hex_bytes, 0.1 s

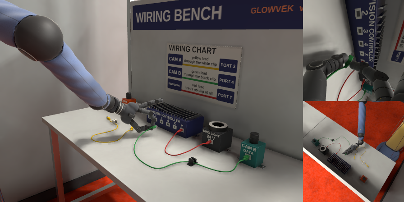R 5 453 1158, 81 51 29, 49 -86 14, 66, tips 0 -24 178, 15 127 155, -15 1 169. Base. Camera 518, 0 28 96, 100 -1 0

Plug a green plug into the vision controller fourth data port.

83883C878797738667A9E800800800800800800800800800800800800
